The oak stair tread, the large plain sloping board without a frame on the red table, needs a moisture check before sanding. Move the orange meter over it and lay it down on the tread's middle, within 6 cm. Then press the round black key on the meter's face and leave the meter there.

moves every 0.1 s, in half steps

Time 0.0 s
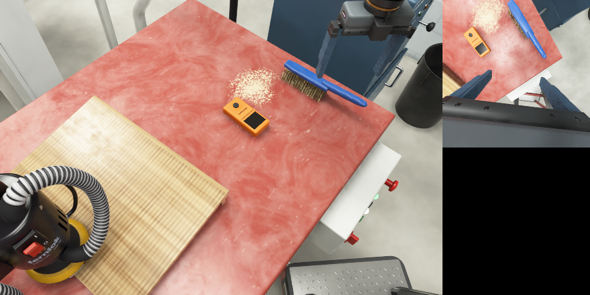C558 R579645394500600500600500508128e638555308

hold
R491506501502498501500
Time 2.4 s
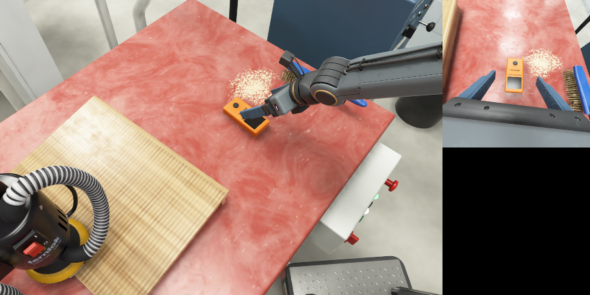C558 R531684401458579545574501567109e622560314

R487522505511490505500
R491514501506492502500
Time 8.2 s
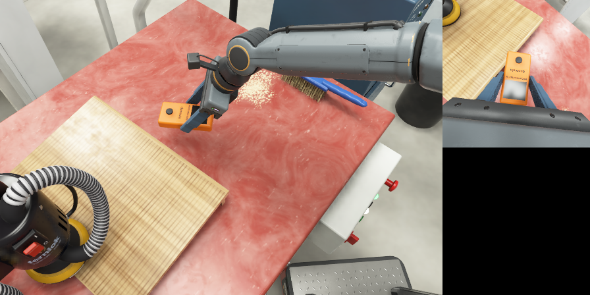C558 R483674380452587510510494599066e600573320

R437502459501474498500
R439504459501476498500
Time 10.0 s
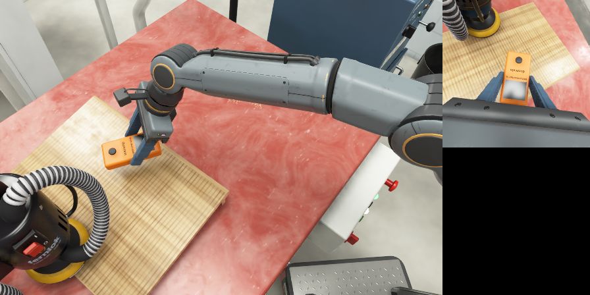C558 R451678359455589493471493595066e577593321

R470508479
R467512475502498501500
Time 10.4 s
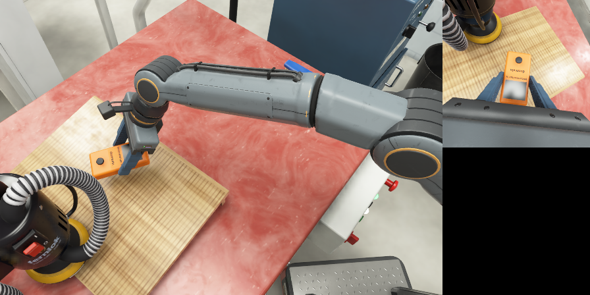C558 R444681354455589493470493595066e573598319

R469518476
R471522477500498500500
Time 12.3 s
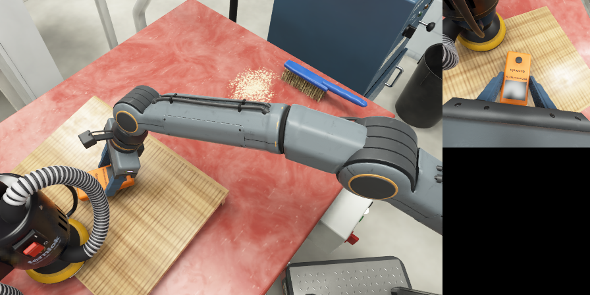C558 R435694346456590492468493594066e564612317

R499502502
R500502500
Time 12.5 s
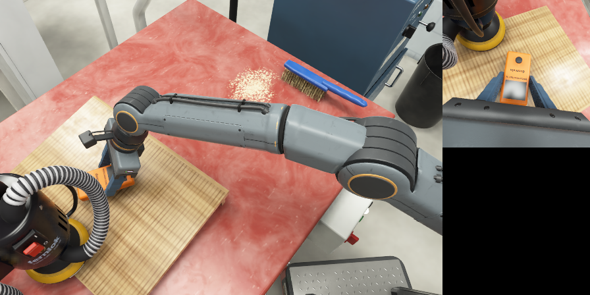C558 R434694347456590492468493594066e563612317

hold
R502500501
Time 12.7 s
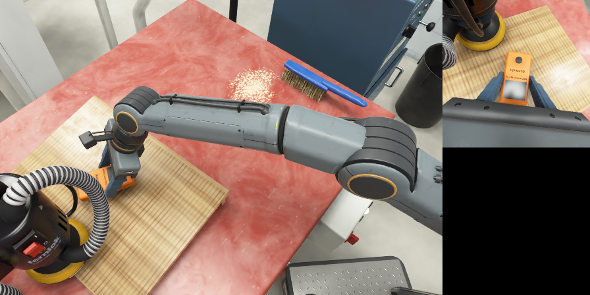C558 R434694346456590492468493594066e563612317

R502502501
hold
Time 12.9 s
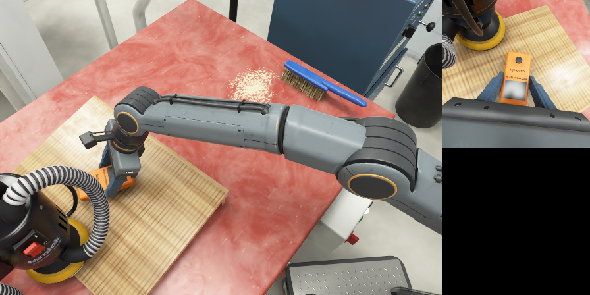C558 R435695347456590492468493594066e564612317

R500502500
R502502501
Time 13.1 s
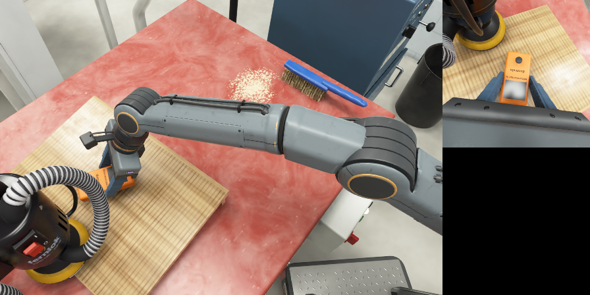C558 R435695347456589492468493594066e563612317

R502502501
R501500503
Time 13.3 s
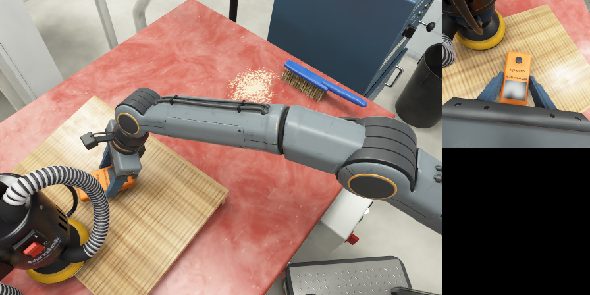C558 R435695347456589492468493594066e564612317

R500502500
R502504501
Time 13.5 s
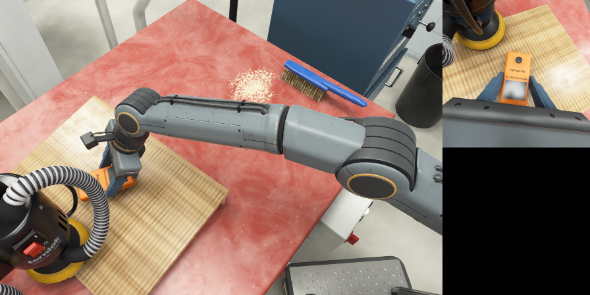C558 R435696347456589492468493594066e564612317

R502506501
R500498500500500500500
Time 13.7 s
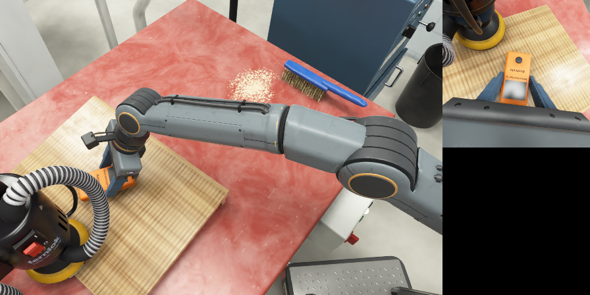C558 R435696347456589492468493594066e564612317

hold
hold
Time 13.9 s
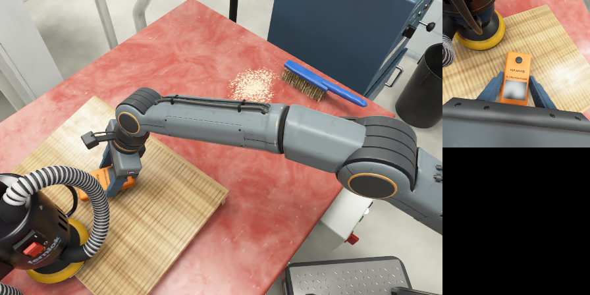C558 R435696347456589492468493594066e564612317

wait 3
R500500500500500500519
R502500501501500498500
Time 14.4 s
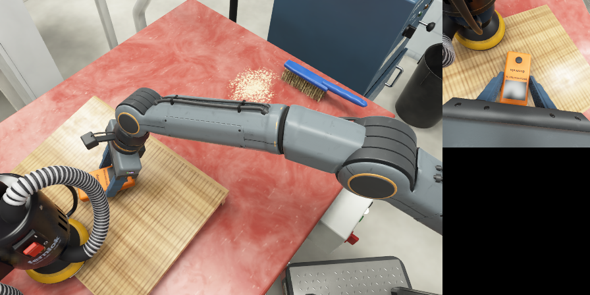C558 R434696347456589492468493594066e564612317

hold
hold
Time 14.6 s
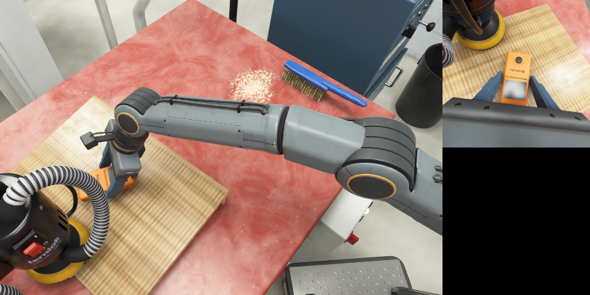C558 R435696347456590492468493594084e563612317

hold
hold
R499488497498500504500
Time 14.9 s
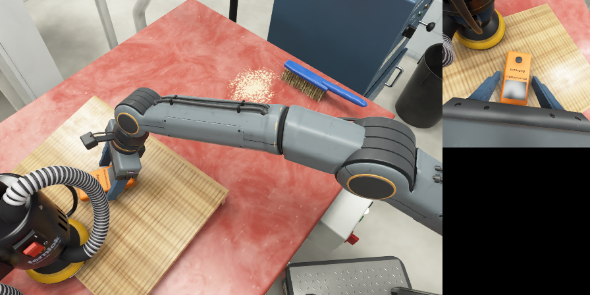C558 R435696347456590492468493594085e563613317

R497476497498500506500
R497470497497500507500
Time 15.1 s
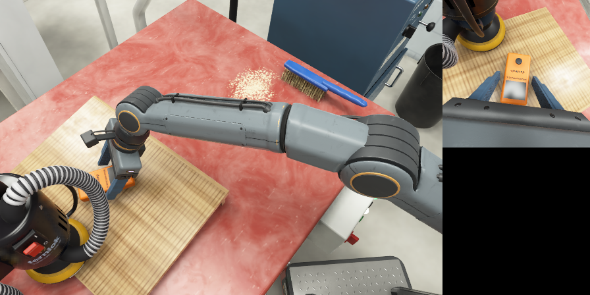C558 R434693346454589491468493594085e564611317

R495474496497500507500
R493474495496496509500
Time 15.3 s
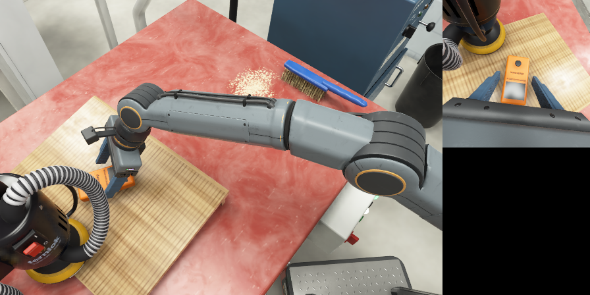C558 R434690346452587490468493595085e565608317

R492476494496492509460
R489482495496490509460
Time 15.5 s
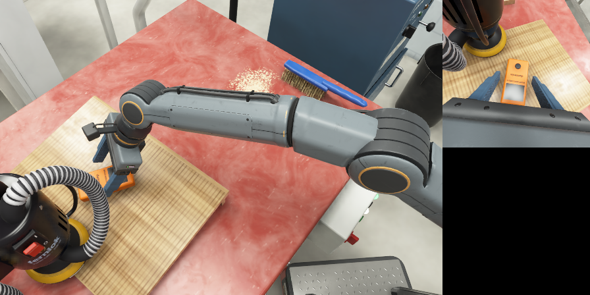C558 R433688345449585488466493594085e566607318

R486486492495490511460
R486492492494488510500
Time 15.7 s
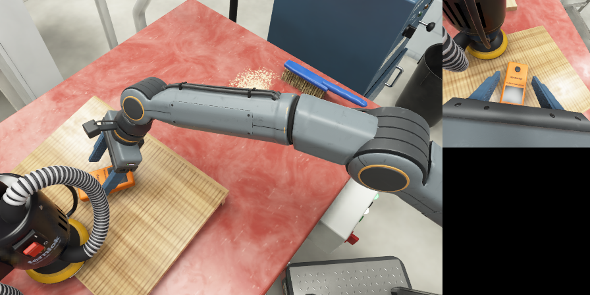C558 R431686345446583484462493592085e566608318

R486496492494488510500
R483500493494488510460
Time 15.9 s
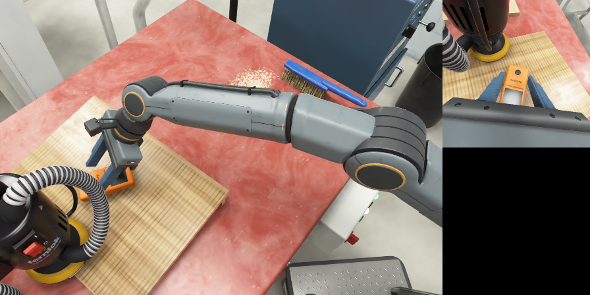C558 R430686344444581480458494591051e566609320

R483500493494490510460
R483506493494490510468
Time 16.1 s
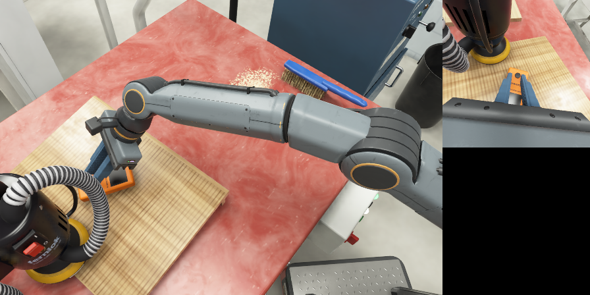C558 R428686343442578476455494589012e565612321

R483506493494490508500
R483506495496492505500
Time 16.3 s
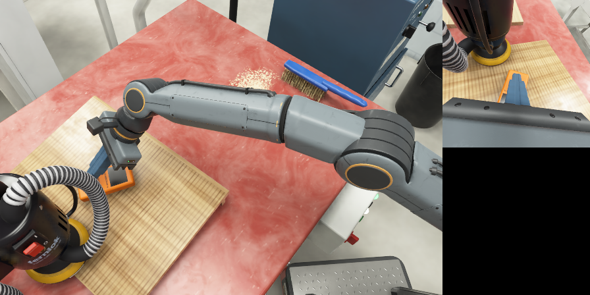C558 R426686342441576472452494587000e564615322

R483508493497494501500
R487506495499496502500
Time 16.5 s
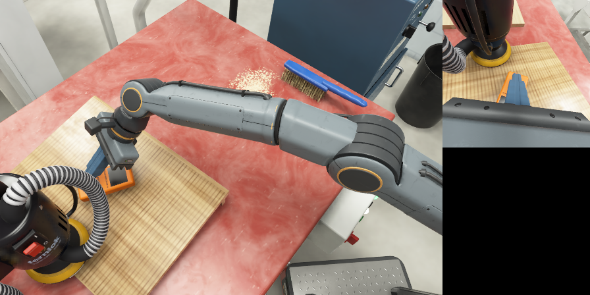C558 R424687342441575470450495586000e563619323

R489506495
hold
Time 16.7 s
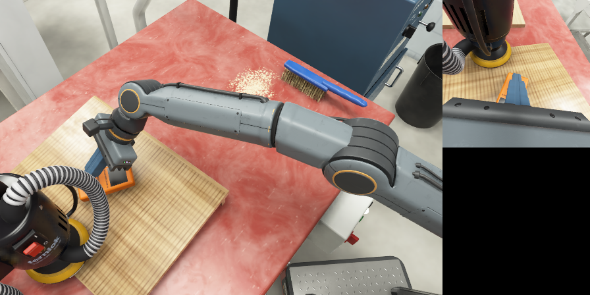C558 R423688341441575470449495586000e562621323

hold
hold
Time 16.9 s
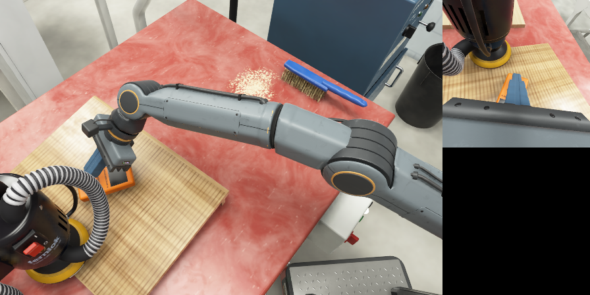C558 R423688341441575470449495586000e562622323

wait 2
R500502500
R500504500
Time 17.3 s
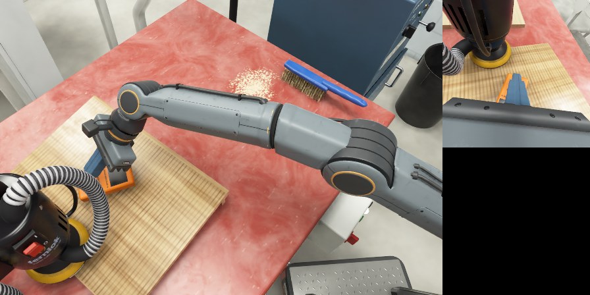C558 R423688341441575470449495586000e562622323

R500506500
R502506501
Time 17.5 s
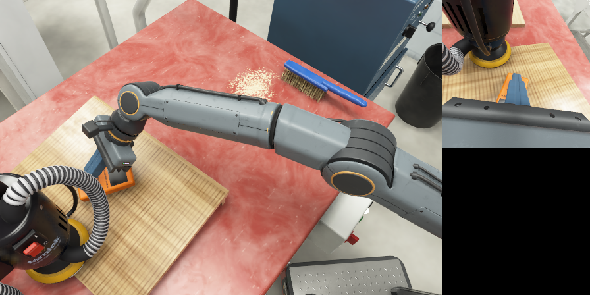C558 R423689341441575470449495586000e562622323

R502506501
hold
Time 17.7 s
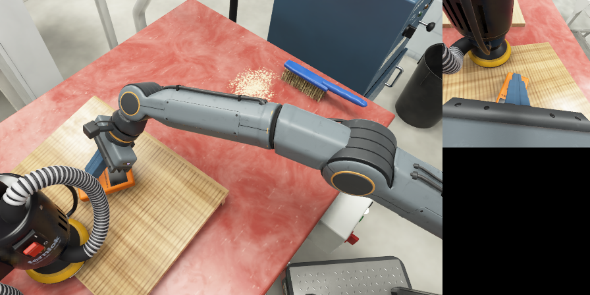C558 R423690341441575470449495586000e562622323

R500504500
R500504500
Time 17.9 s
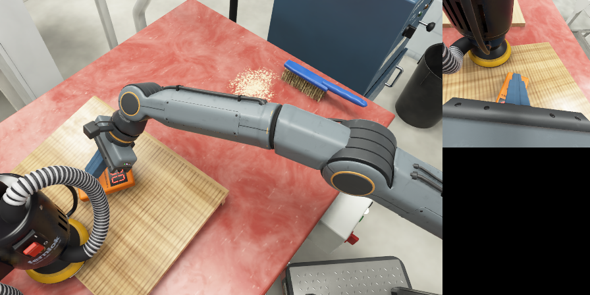C558 R423690341441575470449495586000e562622323

R500504500
R502504501
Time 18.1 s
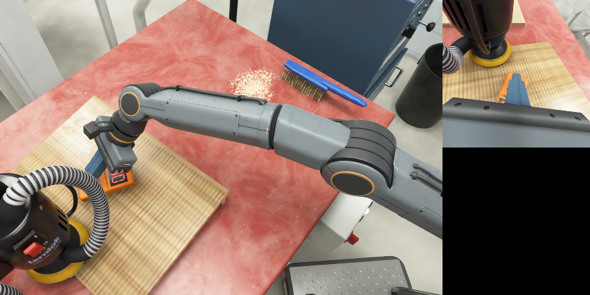C558 R423690341441575470449495586000e562622323

R502506501
hold
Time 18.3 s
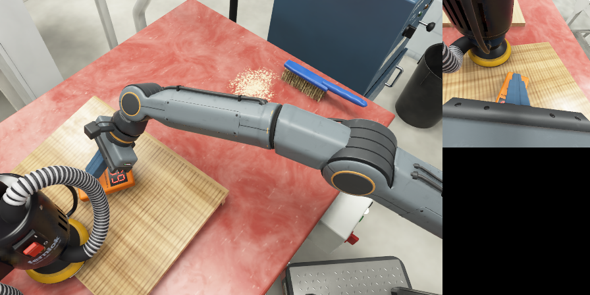C558 R423690341441574469449495586000e562622323

R500508500
hold
R500500500500500500500
hold
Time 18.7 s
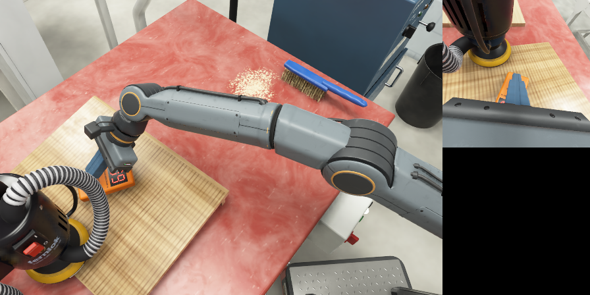C558 R423690341440574469449495586000e562622323

hold
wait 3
R501500498501500498500
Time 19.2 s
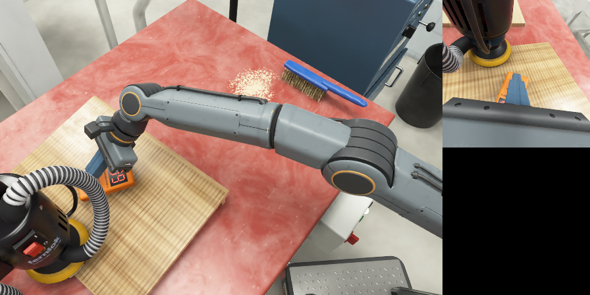C558 R423690341440574469449495586000e562622323

hold
R499496497
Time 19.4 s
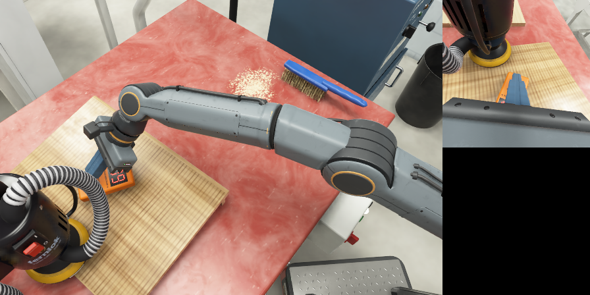C558 R423690341441575470449495586000e562622323

R498490499
R498484499
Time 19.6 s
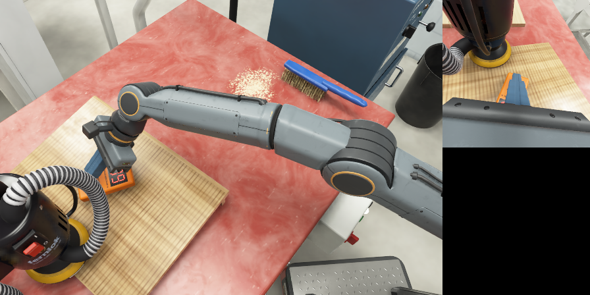C558 R423689341441575470449495586000e561622323

R500482500
hold
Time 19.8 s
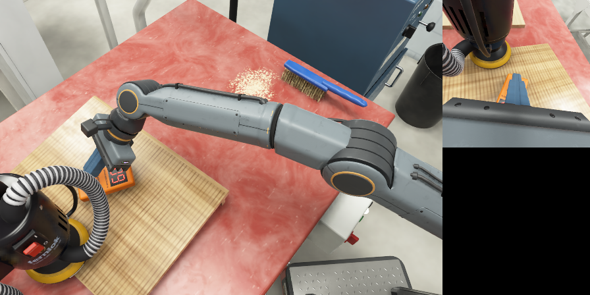C558 R423687341441575470449495586000e562621323

R500494500
hold
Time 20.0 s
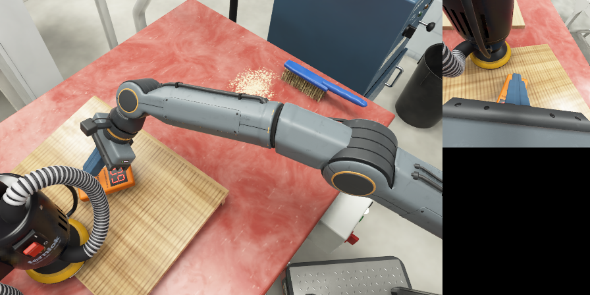C558 R423687341441575470449495586000e562621323

hold
R510492506
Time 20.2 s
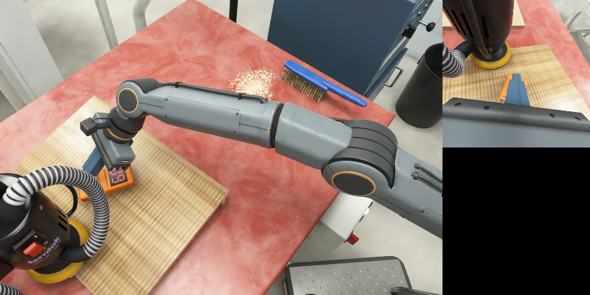C558 R423687341441575470449495586000e562621323

R522486514
R534478518501502498500
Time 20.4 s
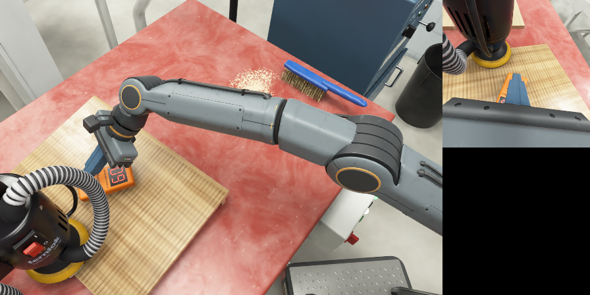C558 R425685342441575470449495586000e563618323

R535478519502502496526
R540472523502504496500
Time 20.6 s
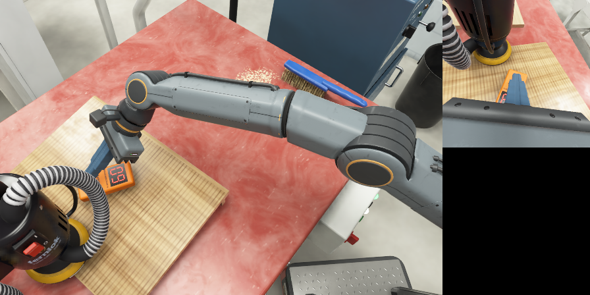C558 R429682344441575471450495586000e566612323

R545472527502504496540
R549466527502504496540
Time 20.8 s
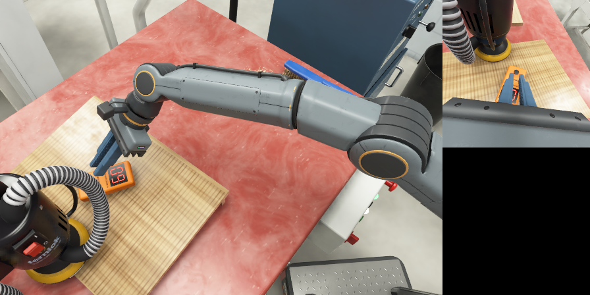C558 R434679347442576472451495587025e569606324

R549466527502506494540
R552466526503506493534
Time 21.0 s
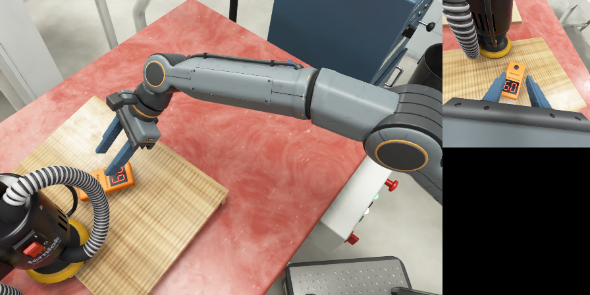C558 R439676350442577474453495588064e573600324

R554466527503506493539
R554464527503508493500
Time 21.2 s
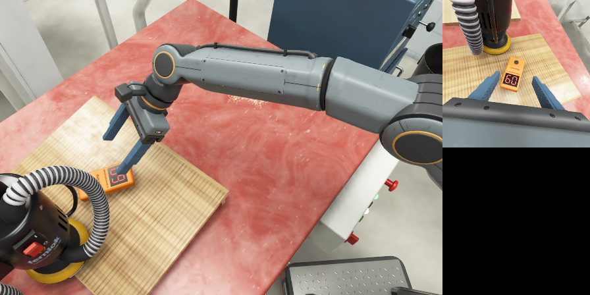C558 R445672353443579476455495589098e577595323

R554462527505508493530
R552464526505506493500
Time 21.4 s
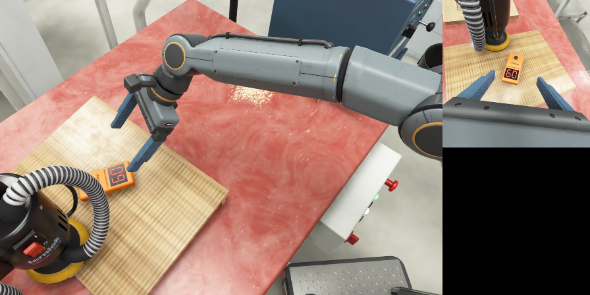C558 R451668356444580479458494591123e582589322

R550466525503506493500
R547470522503508493500
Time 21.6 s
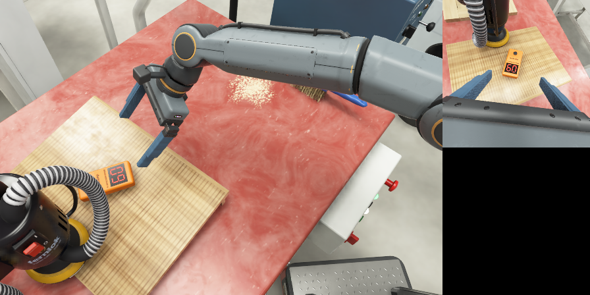C558 R456664359446582482460494592128e586585322

R544470520503508493500
R536474517502506494500
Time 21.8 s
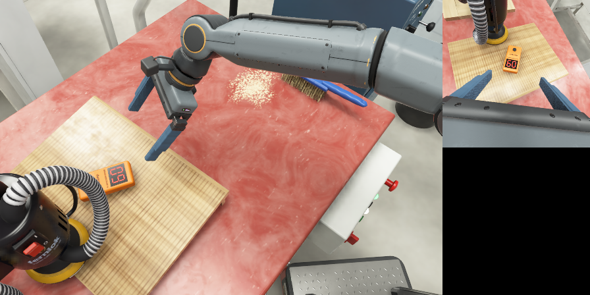C558 R461661361447583484463494593128e589582321

R531480515502504494500
R518488508
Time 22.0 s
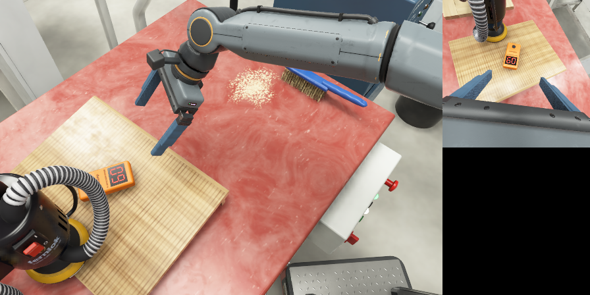C558 R465658363448584486465494593128e591580321

R506496502
hold
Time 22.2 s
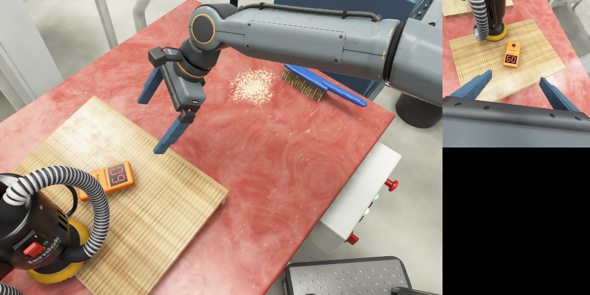C558 R465658363449585486465494593128e592579321

hold
hold
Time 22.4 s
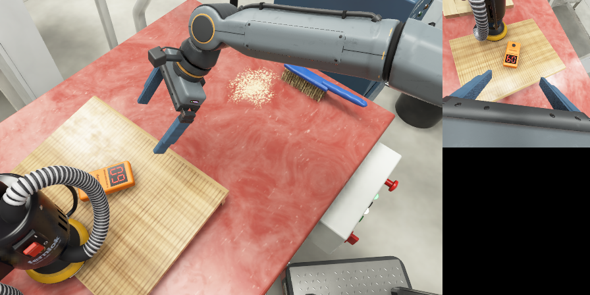C558 R465658363449585486465494593128e591579321

hold
hold
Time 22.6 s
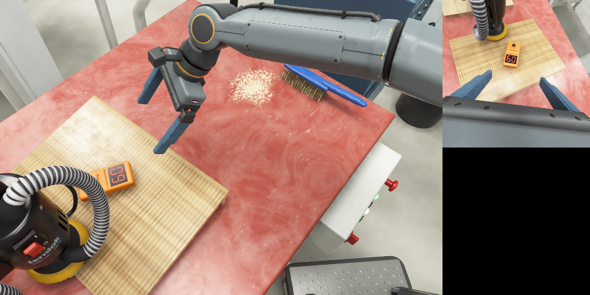C558 R465658363449585486465494593128e591579321

hold
hold
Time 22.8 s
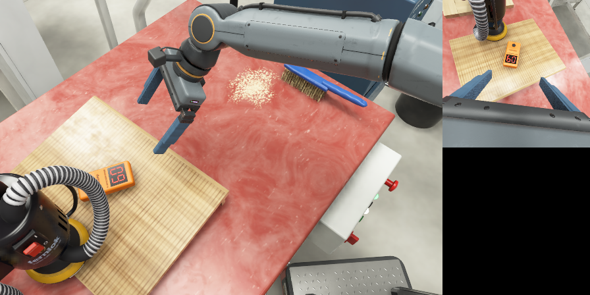C558 R465658363449585486464494593128e591579321

done
